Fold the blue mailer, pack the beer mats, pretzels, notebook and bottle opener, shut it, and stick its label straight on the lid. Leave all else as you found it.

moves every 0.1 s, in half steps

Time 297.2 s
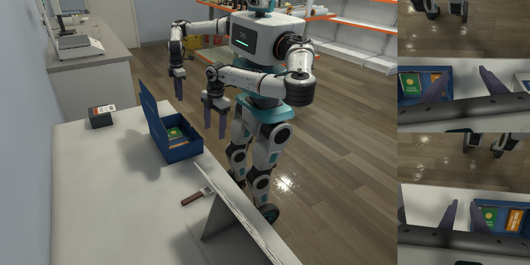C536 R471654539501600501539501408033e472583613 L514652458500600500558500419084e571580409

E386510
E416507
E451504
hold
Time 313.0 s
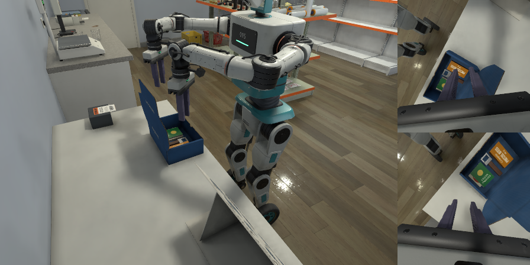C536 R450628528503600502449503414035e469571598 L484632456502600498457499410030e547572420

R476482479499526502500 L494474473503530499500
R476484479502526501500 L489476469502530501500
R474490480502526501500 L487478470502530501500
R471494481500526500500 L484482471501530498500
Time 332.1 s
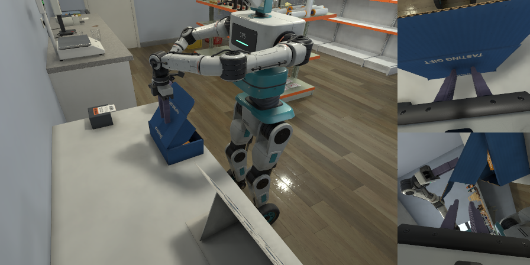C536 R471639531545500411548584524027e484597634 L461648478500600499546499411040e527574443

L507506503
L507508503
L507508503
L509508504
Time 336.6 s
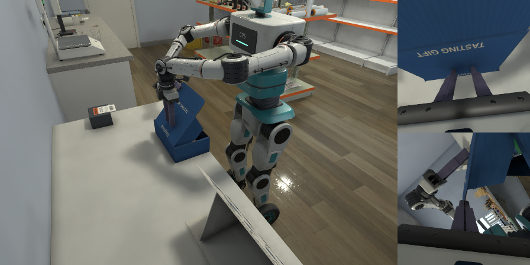C536 R478628516547500412565568534001e481593632 L465654481500600499546500411040e528577441

R500504500499500502500 L498500499
R498506499 L496500498
R498508499498500504500 L493502497
R496510498498500504500 L493502497
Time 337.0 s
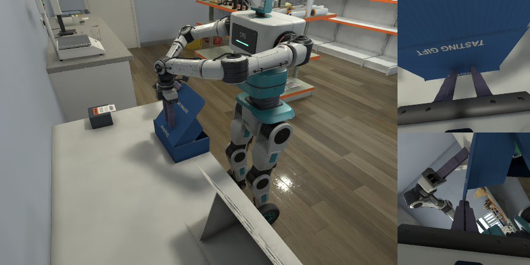C536 R478629516547500412564570534001e481594631 L465654480500600499545499411040e528577441

R494510498498500504500 L493502497
R493510497498500504500 L493504495
R494510498498502506500e496498494 L493504495
R494510498498502506500e497498497 L493502497
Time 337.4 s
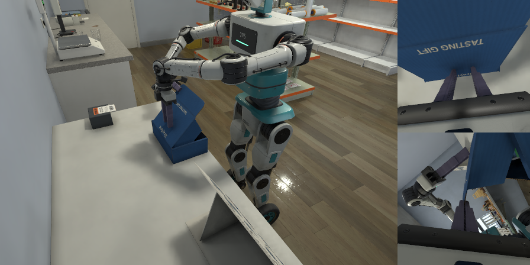C536 R477631515547500412561573532001e481594630 L463655479500600499545500411040e528577442

R494510499498500504500 L493502497
R494510499498500504500 L493502497
R494512498498502506500 L493502495
R494512498498502506500 L493502495
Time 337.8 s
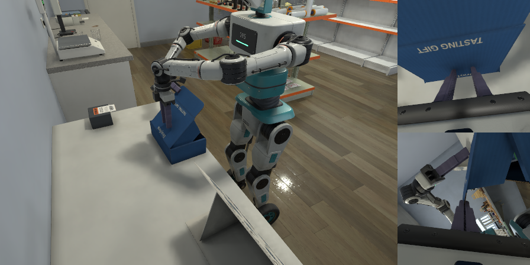C536 R476632515547500412558575531001e480595629 L462655478500600499546499411040e527578443

R494512498498502504500 L493502497
R493510497498500504500 L493502497
R494508498498500504500 L493504497
R496508498498502504500 L493504497
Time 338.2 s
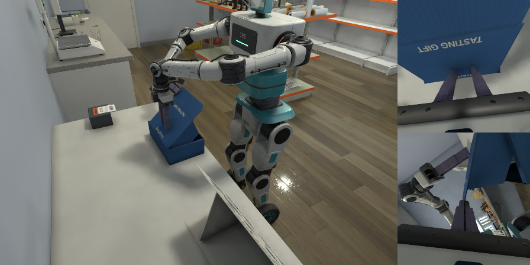C536 R475633515547500412556578530001e480596628 L460656478500600499546499411040e527578444

R496508498 L494502498
R496508498501500503500 L494500498
hold
R498504499
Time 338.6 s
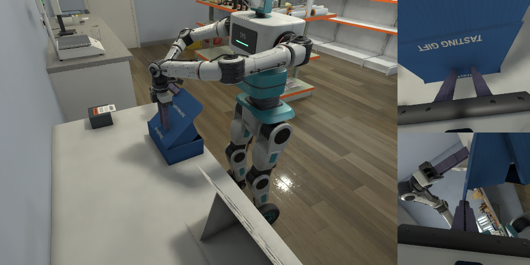C536 R475634515547500412554579529001e480597627 L459656477500600499545499411040e526578444

hold
hold
R500504500499502502500
R502506501497502507500 L500502500
R502510501494502515500
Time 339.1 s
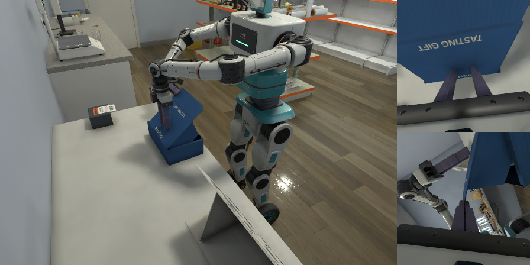C536 R475635515547500412551581527001e480597628 L459656477500600499545500411040e526578444

R504512502491502520500
R503514503489502521500
R501514503488502523500 L500502500
R502512501488500523500
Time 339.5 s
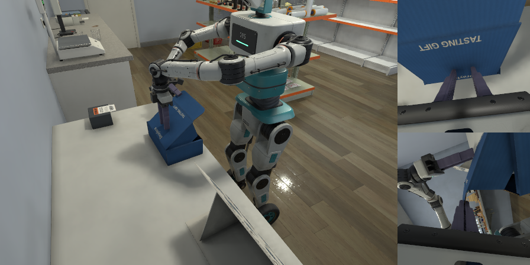C536 R476638516547500412538591520001e481600628 L459656477500600499545500411040e526579444

R502510501488500523500
R502510501487500525500
R502510501487502525500
R503510499487502525500
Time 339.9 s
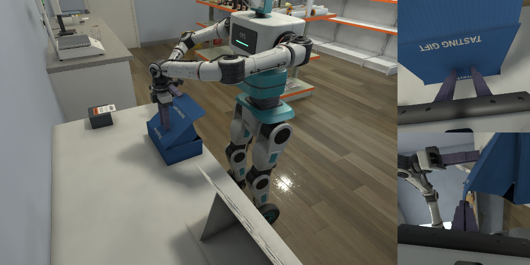C536 R477640516547500412521597511001e482602628 L459656477500600499545499411040e526579444

R504510500488500523500 L502502501
R504510500488500523500
R502510501487500525500
R503510499487500525500
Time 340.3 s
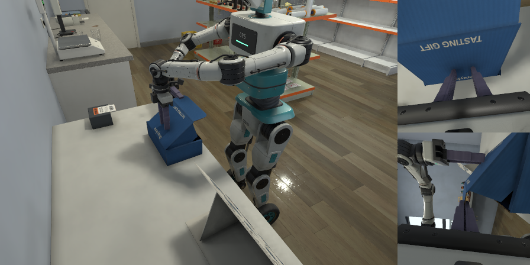C536 R477642516547500412504600502001e483604628 L460656478500600499545500411040e526579444

R503510499487500525500
R503510499487500525500e501504498 L502502501
R502510501487500525500
R500508500487500525500
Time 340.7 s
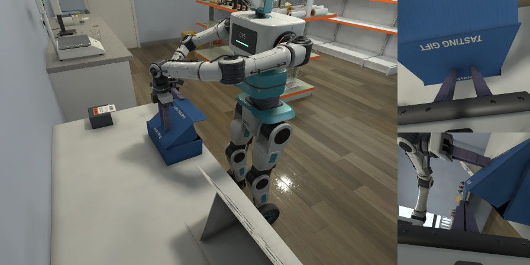C536 R478645516547500412486599493001e484606628 L460656478500600499546500411040e526579444

R500510500487500525500
R501510498487500525500
R501512498487500525500
R499512497487500525500 L502502501
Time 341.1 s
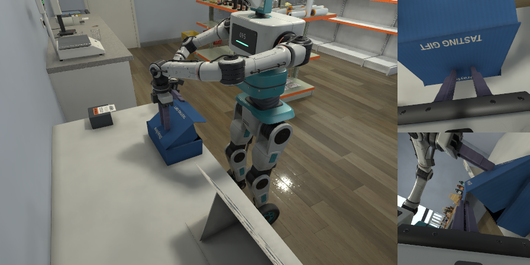C536 R478647516546500411468593484001e485608627 L460656478500600499546499411040e526579444

R497512497487500525500 L500502500
R497512497487500525500 L500502500
R497510497487500525500 L500502500
R499510497487500525500
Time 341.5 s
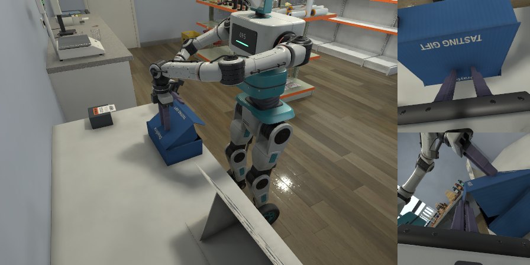C536 R477650515546500411452584475001e485611626 L460657478500600499546499411040e526579444

R496510498484500526500 L502500501
R494510498484500526500
R493510497485500524500 L500502500
R494508498485500524500
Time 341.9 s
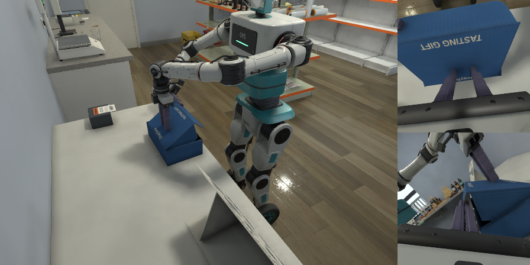C536 R476652515547500412437571467001e486614624 L460657478500600499546499411040e526579444

R494510498484500526500e500506491
R493508497484500526500e500504489
R493508497484500526500
R493508497484500526500
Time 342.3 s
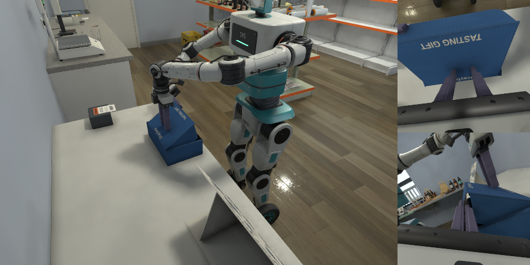C536 R474654514547500412425553460001e486615622 L460657478500600499545499411040e526579444

R493508497485500524500 L502502501
R494504498487500520500
R494502499491502516500
R496502500493502510500
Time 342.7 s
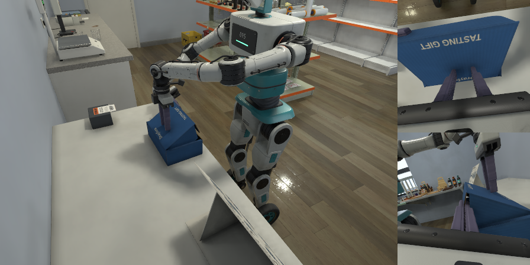C536 R473655514546500411418539457001e486617620 L460657478500600499545500411040e526579444

hold
hold
R500498500
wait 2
R502500501497500503500
R502500501496498505500 L498502499
